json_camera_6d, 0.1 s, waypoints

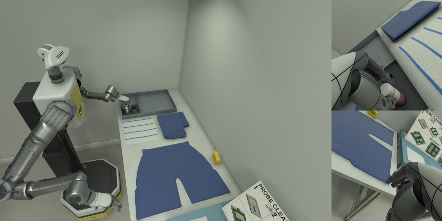R -316 521 958, -6 76 65, 100 1 9, 104, tips 9 -10 133, 25 112 135, 7 113 135, -11 113 131. L -366 -20 1643, -3 76 65, -97 15 -21, 19, tips 16 -33 133, 25 -68 135, 7 -67 134, -11 -64 131. Base. Camera 1159, 6 -76 -65
{"right": {"position": [-0.316, 0.521, 0.958], "rotation": [-0.059, -0.652, 0.756, 0.996, 0.010, 0.086], "gripper": 0.104, "thumb": [0.009, -0.010, 0.133], "index": [0.025, 0.112, 0.135], "middle": [0.007, 0.113, 0.135], "ring": [-0.011, 0.113, 0.131]}, "left": {"position": [-0.366, -0.020, 1.643], "rotation": [0.255, 0.636, -0.728, -0.967, 0.147, -0.210], "gripper": 0.019, "thumb": [0.016, -0.033, 0.133], "index": [0.025, -0.068, 0.135], "middle": [0.007, -0.067, 0.134], "ring": [-0.011, -0.064, 0.131]}, "base": [0.000, 0.000, 0.000]}

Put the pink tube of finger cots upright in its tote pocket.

{"right": {"position": [-0.316, 0.520, 0.958], "rotation": [-0.059, -0.653, 0.755, 0.996, 0.011, 0.087], "gripper": 0.104, "thumb": [0.009, -0.010, 0.133], "index": [0.025, 0.112, 0.135], "middle": [0.007, 0.113, 0.135], "ring": [-0.011, 0.113, 0.131]}, "left": {"position": [-0.367, -0.018, 1.647], "rotation": [0.255, 0.635, -0.729, -0.966, 0.141, -0.215], "gripper": 0.005, "thumb": [0.016, -0.044, 0.130], "index": [0.024, -0.062, 0.133], "middle": [0.007, -0.064, 0.134], "ring": [-0.011, -0.064, 0.131]}, "base": [0.000, 0.000, 0.000]}
